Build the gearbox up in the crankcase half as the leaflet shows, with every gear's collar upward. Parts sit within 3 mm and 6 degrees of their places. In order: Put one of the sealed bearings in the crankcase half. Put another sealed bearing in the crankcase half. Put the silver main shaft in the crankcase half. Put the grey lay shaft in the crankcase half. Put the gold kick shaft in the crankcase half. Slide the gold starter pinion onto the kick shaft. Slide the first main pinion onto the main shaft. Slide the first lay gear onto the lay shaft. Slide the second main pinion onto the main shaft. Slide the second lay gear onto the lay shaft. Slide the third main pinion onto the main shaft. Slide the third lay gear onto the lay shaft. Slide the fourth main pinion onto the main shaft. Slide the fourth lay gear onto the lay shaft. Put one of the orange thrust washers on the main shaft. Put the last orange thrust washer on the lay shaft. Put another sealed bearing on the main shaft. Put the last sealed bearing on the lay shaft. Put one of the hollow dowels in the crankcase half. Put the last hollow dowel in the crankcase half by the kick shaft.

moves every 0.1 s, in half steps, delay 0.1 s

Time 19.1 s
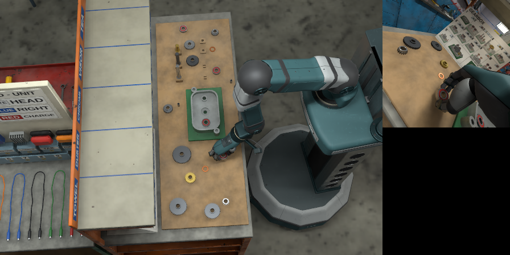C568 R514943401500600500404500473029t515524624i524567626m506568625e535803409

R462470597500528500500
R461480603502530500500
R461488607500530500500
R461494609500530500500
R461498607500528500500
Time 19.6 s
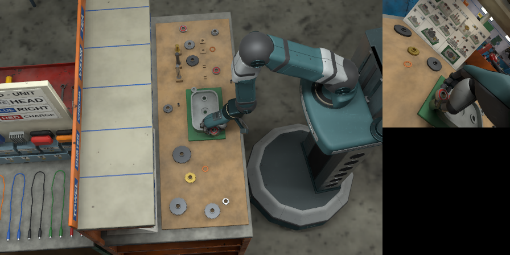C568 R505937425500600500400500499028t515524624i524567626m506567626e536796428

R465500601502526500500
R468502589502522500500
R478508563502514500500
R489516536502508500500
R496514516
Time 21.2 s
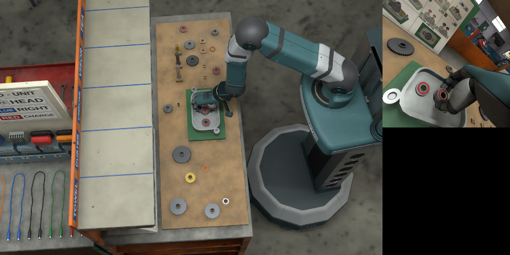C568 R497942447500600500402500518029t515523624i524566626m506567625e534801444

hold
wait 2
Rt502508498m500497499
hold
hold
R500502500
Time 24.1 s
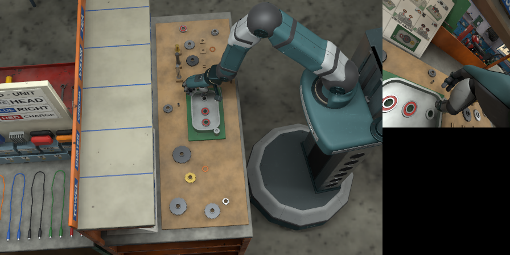C568 R488927460500600500404500527034t515523624i523570625m506572625e542791448

R446456583500514500500t500502500i500500501m500499500
R446462585500512500500t500499501i500502501m500500501
R446476585502512500500
R450490577500510502500
R463506555500508502500
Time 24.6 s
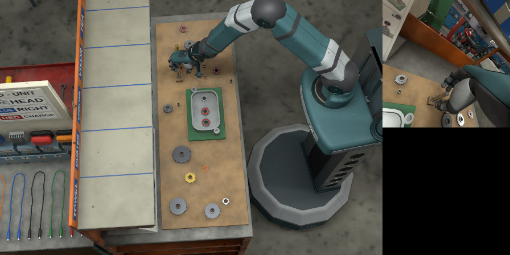C568 R474918481501600500408501538034t515523625i523571626m506571626e545790455

R479514533
R494512514
R498504506
hold
R502500502500500500500
R502500500
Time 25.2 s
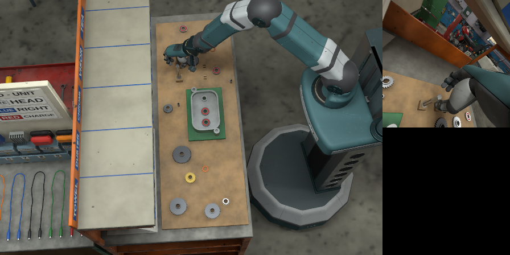C568 R470920488500600500409500541034t515523625i523571626m506571626e543795459

hold
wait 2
R500526500
R500552500t500505500i500495500m500494500
R500570500t500505499i500496499m500498499
R498572502t500505500i500495500m500496500
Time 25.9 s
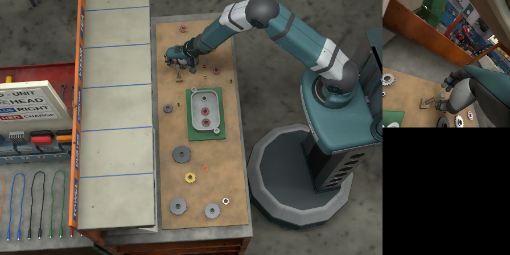C568 R470925487500600500409501541032t515523625i523570626m506570626e541798460

R500566500t500504499i500497499m500498499
R500552500t500501500i500499500m500498500
R500530500t500503499i500498499m500498499
Rt500499500i500501500m500499500
hold
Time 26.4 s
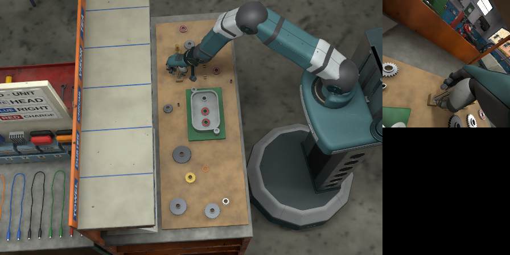C568 R470940488500600500409500541022t516529624i523565625m506566625e535809463

Rt499502501i500497501m500496501
hold
Rt500504500i500495500m500495500
Rt500505500i500493500m500494500
Rt500505500i500494500m500495500
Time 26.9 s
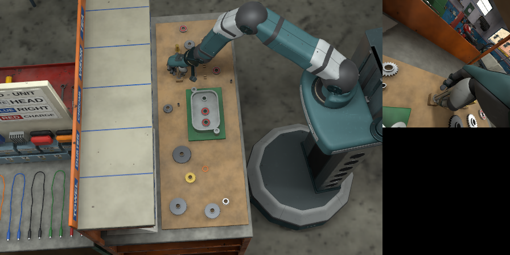C568 R470940488500600500409500541016t515531625i523562626m506562626e535809463

Ri500494500m500495500
Rt500500499i500493500m500500499
Rt500502499i500497499m500498499
Rt501507498m500497498
Rt501510498i499498498m500496499
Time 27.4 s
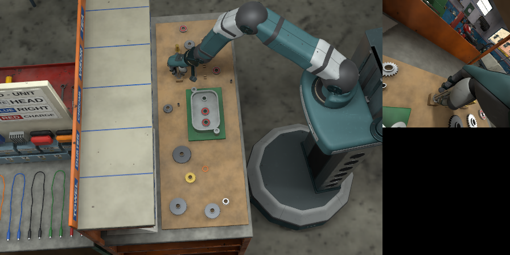C568 R470940488500600500409500541009t515533625i524554627m506558625e535809463

Rt501508498i499499499m500497499
Ri499498499
R500498500
R500494500i500497499
R500486500
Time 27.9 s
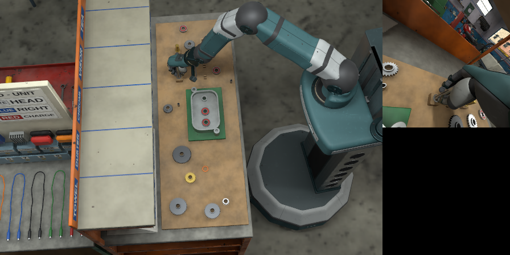C568 R470940488500600500409500541007t515535624i524556626m506558626e535809463

R500468500
R502450496
R511440480500498500500i499497499m500495498
R523442459500494500500t500507498
R536458431500490500500t500508498i499496499
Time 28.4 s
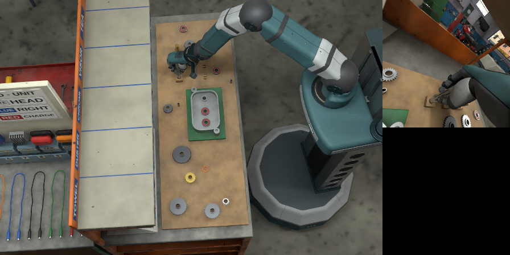C568 R471931486500600500408500540007t516535624i524555625m506558626e538801460

R548476411500486500500
R555488401500484498500
R555490399500482498500
R555490397500482500500
R555490395500480500500
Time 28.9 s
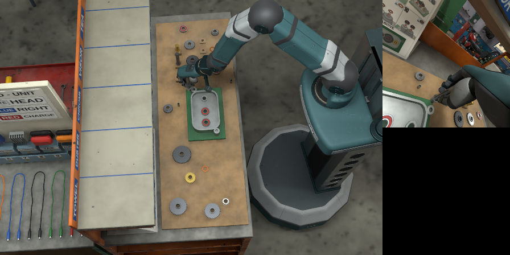C568 R482924465500600500404500529006t516535624i524555626m507558626e543790450

R553490395498478498500
R551492399498478498500
R546508413498482500500
R534524431498484500500
R519538458
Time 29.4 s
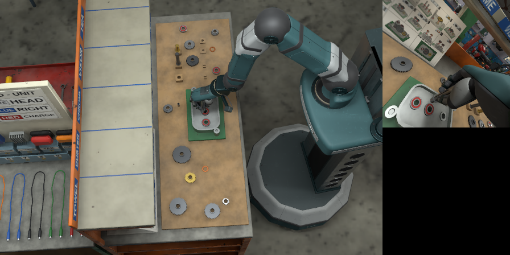C568 R496923440500600500401500511006t516535624i524555626m507558626e546785438

R507540480
R502526492500498500500
R500510496
R500500498500500500500
hold
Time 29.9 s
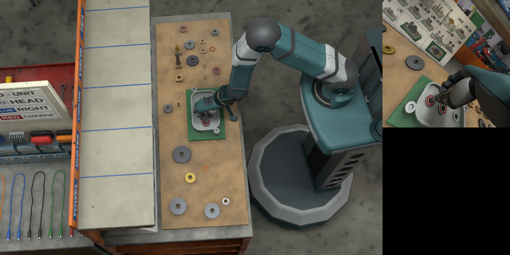C568 R498930435500600500400500506006t516535624i524555626m507558626e540790435

hold
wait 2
R498502500
R496504500
R498506500
R498508500
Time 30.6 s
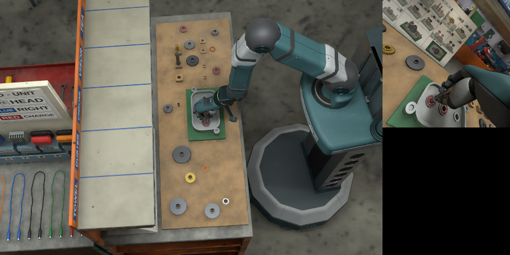C568 R498931435500600500400500507006t516535624i524555626m507558626e540791435

R500510500
R500510500
hold
R500502500
hold
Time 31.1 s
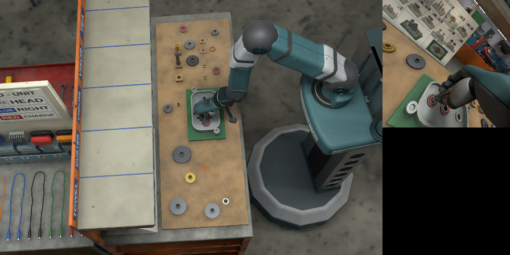C568 R498933435500600500400500507006t516535624i524555626m507558626e538793436

hold
R502506500
R502512500
R502516500
R502514498t500506498i499497499
R502510498t500502500i500499500m500498500
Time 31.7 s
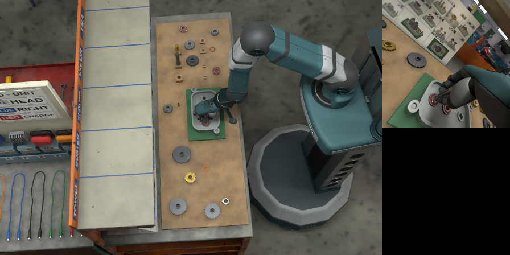C568 R498936434500600500400500507006t516535624i524555626m507558626e537795436

Rt500499500i500501500m500501500
Rt500497500i500503500m500504500
Rt500495500i500506500m500506500
Rt500487499i500516499m500514499
Rt500491500i500513500m500510500
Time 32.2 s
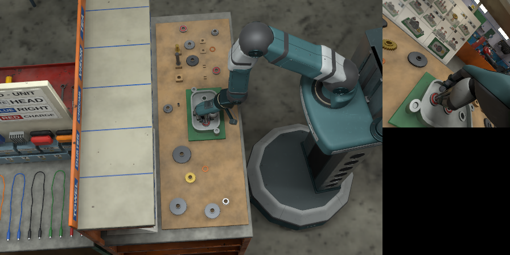C568 R498937434500600500400500507015t515531625i524559626m507562626e536796436

hold
Rm500501500
hold
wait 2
R502478500
R502454500
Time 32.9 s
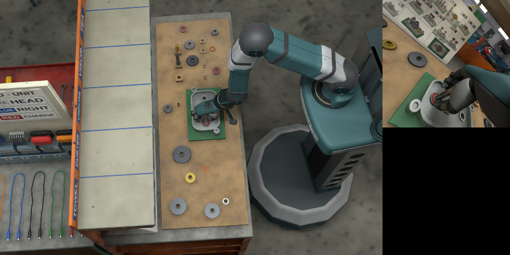C568 R498937434500600500400500507033t515523625i524570626m507571625e536796436

R500424500
R498406502t500499500i499501500m500501500
R494414514500502500500
R489440530500508500500i500501500
R473474559500514498500
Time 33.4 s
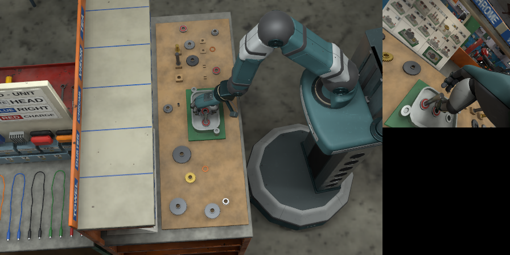C568 R498919435500600500400500507034t515522625i524571626m507571625e549781435

R460496585500520498500
R457510601500524500500
R457512607500524500500
R457512609502522500500
R455510611502520500500
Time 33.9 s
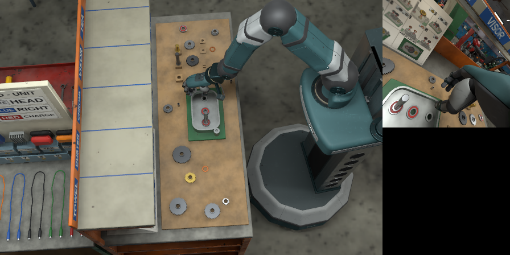C568 R489917455501600499403501524035t515522625i524572626m507572625e550782445

R455512611502520502500
R455512609502518502500
R457512609502516500500
R457512609500516500500
R457512605500516502500
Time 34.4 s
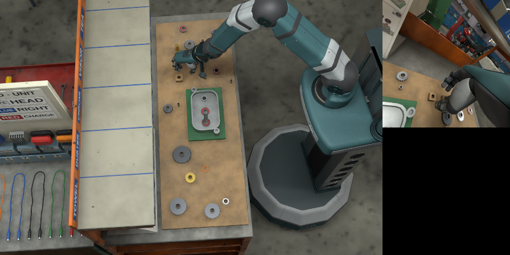C568 R477920483501600500408501540035t515522625i524572626m507572625e546790457

R460512597500514502500
R472516571
R485518542502504500500
R494512518
hold
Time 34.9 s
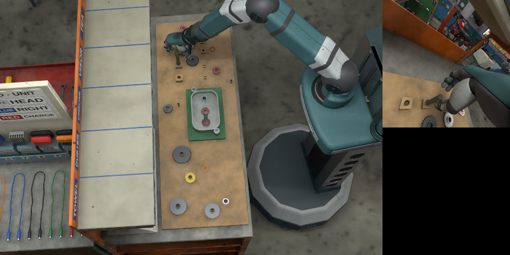C568 R469923503501600499413501549035t515522625i524572626m507572625e542800466

hold
hold
hold
R500522502
R500542502t500506500i500494500m500495500
